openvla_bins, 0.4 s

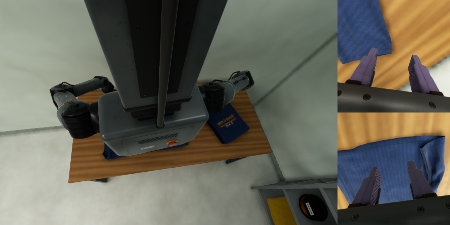R 121 77 1221, -8 44 90, 28 87 -40, 47. L -446 -104 1309, -10 31 95, -68 -72 17, 55. Base. Camera 1271, 8 -44 -89

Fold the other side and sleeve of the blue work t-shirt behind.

128 168 143 127 127 124 141 128 128 128 128 128 128 148 128 128 128
